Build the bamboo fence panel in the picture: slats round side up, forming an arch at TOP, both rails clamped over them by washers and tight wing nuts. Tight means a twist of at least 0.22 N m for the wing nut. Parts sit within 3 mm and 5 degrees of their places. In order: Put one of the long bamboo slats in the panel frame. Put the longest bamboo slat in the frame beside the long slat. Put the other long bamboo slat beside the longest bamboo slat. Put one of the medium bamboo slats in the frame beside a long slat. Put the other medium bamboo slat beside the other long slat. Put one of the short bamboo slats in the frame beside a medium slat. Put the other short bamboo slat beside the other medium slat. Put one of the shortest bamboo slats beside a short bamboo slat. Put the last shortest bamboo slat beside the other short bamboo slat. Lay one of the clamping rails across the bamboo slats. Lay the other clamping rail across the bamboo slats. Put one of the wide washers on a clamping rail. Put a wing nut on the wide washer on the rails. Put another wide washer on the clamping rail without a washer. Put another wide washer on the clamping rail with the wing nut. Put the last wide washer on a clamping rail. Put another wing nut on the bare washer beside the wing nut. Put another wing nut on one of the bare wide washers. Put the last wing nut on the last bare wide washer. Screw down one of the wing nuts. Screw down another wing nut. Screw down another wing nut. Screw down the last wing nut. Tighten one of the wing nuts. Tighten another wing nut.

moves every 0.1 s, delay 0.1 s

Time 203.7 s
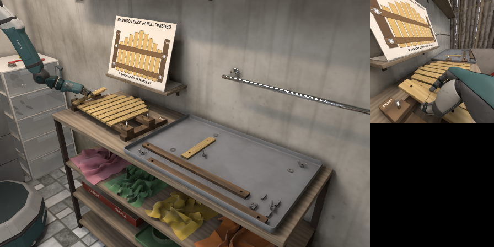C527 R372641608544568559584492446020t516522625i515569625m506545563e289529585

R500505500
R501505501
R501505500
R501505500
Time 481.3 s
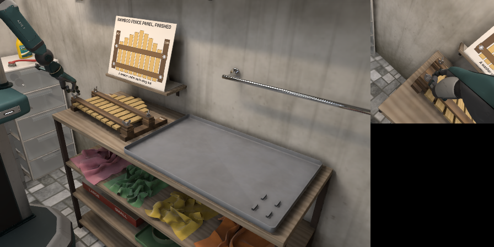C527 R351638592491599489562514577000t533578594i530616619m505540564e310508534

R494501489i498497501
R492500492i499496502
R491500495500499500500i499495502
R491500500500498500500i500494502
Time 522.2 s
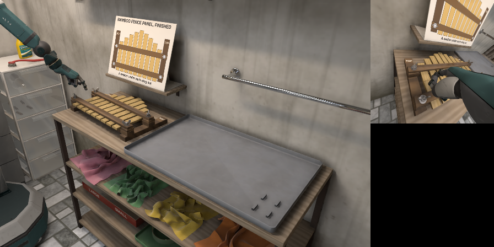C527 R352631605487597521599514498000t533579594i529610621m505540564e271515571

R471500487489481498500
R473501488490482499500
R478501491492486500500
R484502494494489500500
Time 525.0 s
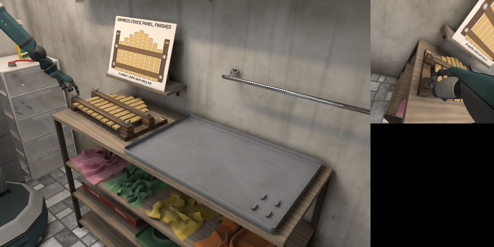C527 R343639601486599495593515532000t533579594i530610621m505540564e271515573

R498490501i497502499
R498485500500500500500
R498481500i498499500
R499481500i500498501
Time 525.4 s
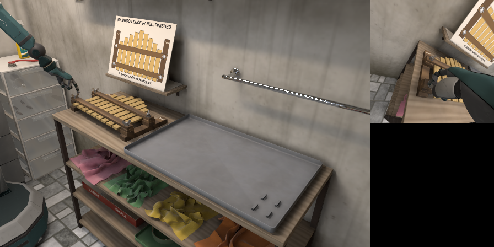C527 R343635602486599495593514532000t533579594i528613620m505540564e269513572

R500487500i501497501
hold
hold
hold
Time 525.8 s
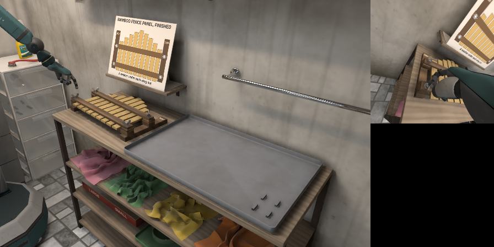C527 R343630602486599495593514532000t533579594i528611621m505540564e265511571

Rt500498503i500500501
Rt498484517i496499502m500500502
Rt493457529i491497502m501501505
Rt489432528i489496502m501502507
Rt487435516i492496501m501501506
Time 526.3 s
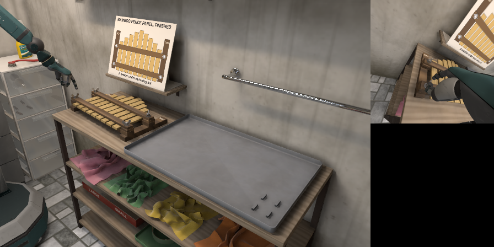C527 R343630602486599495593515532000t532564610i525609623m505540566e265511571

Rt488448502i495498501m500503506
Rt492471496m500502504
Rt496484496
Rt498493498
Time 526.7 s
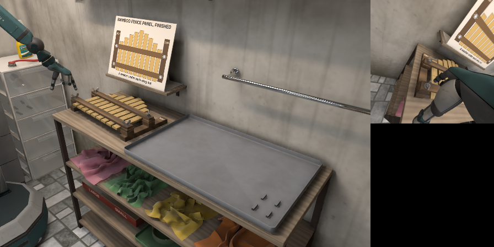C527 R343630602486599495593515532067t517493624i516606624m506543574e265511571

hold
hold
hold
R502500501498494498500t500512502i500483502
R504500503495488496500
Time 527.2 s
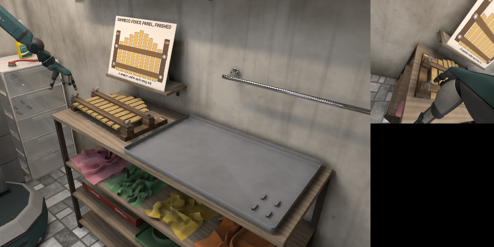C527 R343630602486599495593514533072t515488623i516605624m506544574e265511571

R506500505493483494500t500512501i500485501
R506500506491480492500t500510500i500489500
R507501506490478491500t500509500i500489500
R507501505489477491500t500510500i500489500
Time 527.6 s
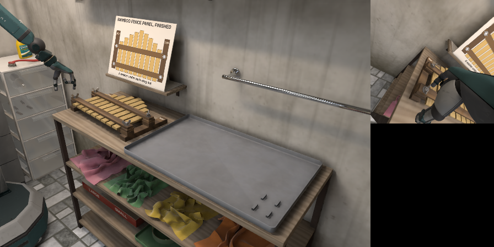C527 R346630603499598482583511554046t515504625i516585626m506544574e266512572

R507502505489478491500t500510500i500489500
R507502506489478491500t500509500i500488500
R507502506489478491500t500508500i500488500
R507503505489479491500t500509500i500494500
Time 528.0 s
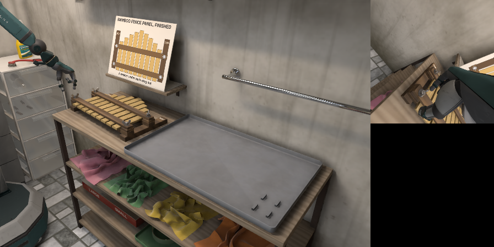C527 R350631605519593470563512577027t515515625i516571626m506544574e267513574

R506504504490482492500t500510500i500495500
R505504504491484493500t500511499
R504504503493488494500t500507498i500490497m500500499
R503505502495492496500t500505500i500499500m500500501
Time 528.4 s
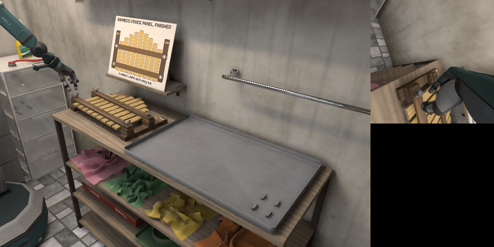C527 R353632606538585464544518588013t515526625i516564626m506544574e269514575

R501504501498496498500t500505499i500495499m500500499
Rt501511497i502492497m500500497
Rt499500500i500503500m499500500
R500500500500500500500t500497501m500500501
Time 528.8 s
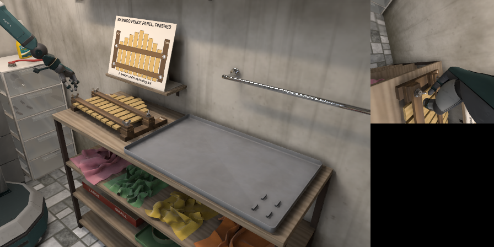C527 R354633607542583464540519590003t516532623i516558624m506544573e270515576

R500501500
R500506500
R500511500
R500514500i499501500
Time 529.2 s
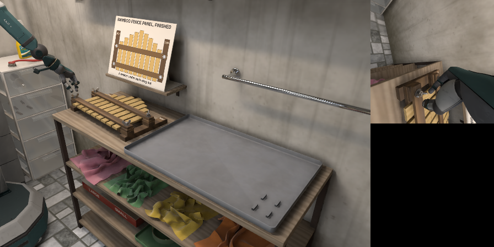C527 R353635607542583464540519590009t515530624i516564625m506544574e271515576

R500513500
R500510500
R500507500501501501500
R501503500504508505500
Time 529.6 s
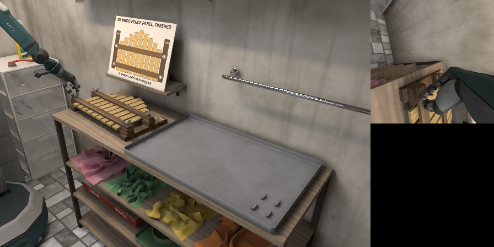C527 R354639607542583464540519590010t515529624i515564625m506544574e274518578

R502500499508515509500
R503498499510520511500
R503498499510521511500
R503499499510521510500
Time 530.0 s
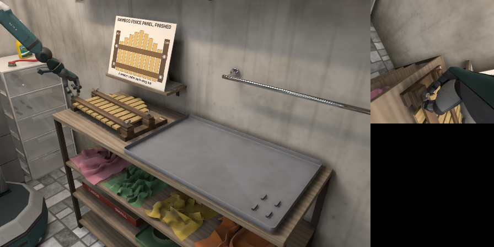C527 R354640607523591466557516581011t514528624i515564625m506544574e275519578

R503499498510522509500t501502500
R503499498510523508500
R502499498511523508500t502502500i500500501
R502499498511523507500
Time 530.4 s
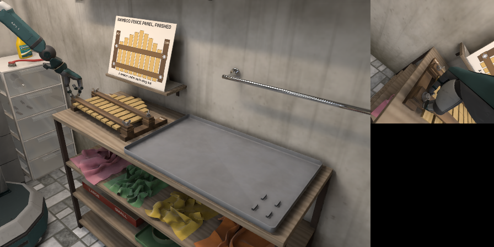C527 R354640607501597476577514562011t514528625i515565625m506544574e277520577

R502499497510523506500t503503499
R502499497511522505500i500499500
R502500497511523504500t504503499
R501500496511523503500
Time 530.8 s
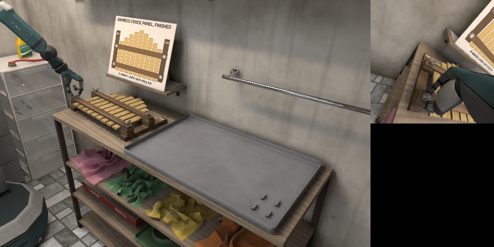C527 R354640607488599493592514536011t513528624i515565626m506544574e278520576

R501499496512523503500t505504499i500499499
R500499496512523502500t505504500
R500500496512523502500i500498499
R500500496513523501500t506505500
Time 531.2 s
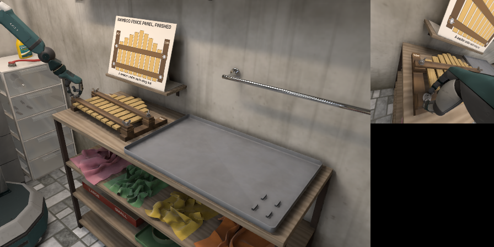C527 R354640606485598512598514510011t513528624i515565626m506544574e278520574

R499500496514522500500
R499500496514522499500t507505499
R499500496515522498500t508505499
R498501496515521498500
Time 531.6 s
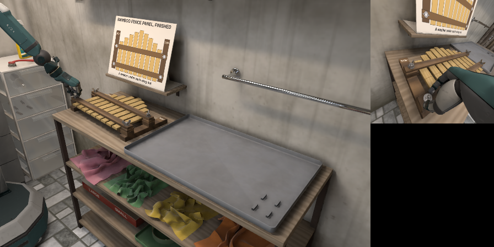C527 R354640606493593537596516478011t512529625i516565625m506544574e277519573

R498501496514519498500t509505499i499498500
R499500497509513499500
R500500498504506500500t510505499i499497499
Ri499496499
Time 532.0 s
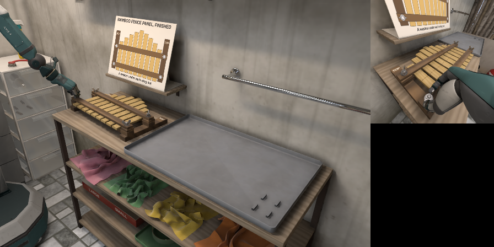C527 R354640606505585552590519461011t513529624i516566626m506544574e277518573

hold
Rt511505499
Ri499495499
R500500498499499500500t512503499i499497499
R501499499492490501500t512502499
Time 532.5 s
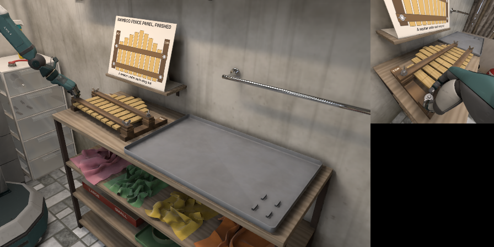C527 R354640606505585552590519461011t513529624i515566626m506544574e277518573

R502498501485480502500t512499499i499501499
R503496502483477503500t510498499
R503492502485479502500t508498499i499502499
R502488502490485501500t505498499i499502499
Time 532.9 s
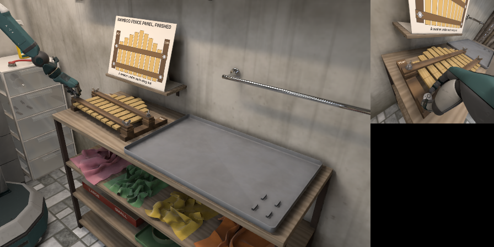C527 R354640606495592539596515476012t518528624i515566625m506544574e277519573

R501484501494491500500t501500499i500503500
R500482500t494499501
R500483500t491499501i500502501
R500489500
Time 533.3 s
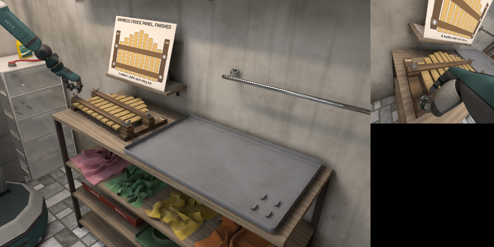C527 R354634606488596525599514493016t523525623i515569625m506544574e274517572

hold
hold
hold
B503500500
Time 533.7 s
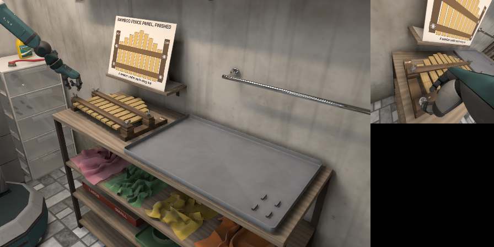C527 R354631606488596525599514493017t516525624i515570625m506544574e272515572

B512500500
B526500500
B539500499
B551500499
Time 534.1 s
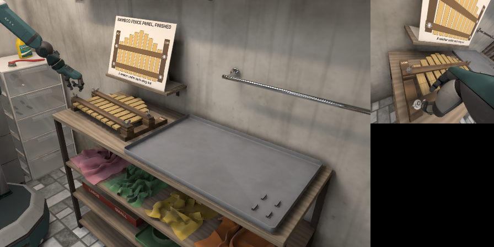C527 R360631602488596525599514493017t516525624i515570625m506544574e276515569

B559500499
B564500499
B566500498
B565500498
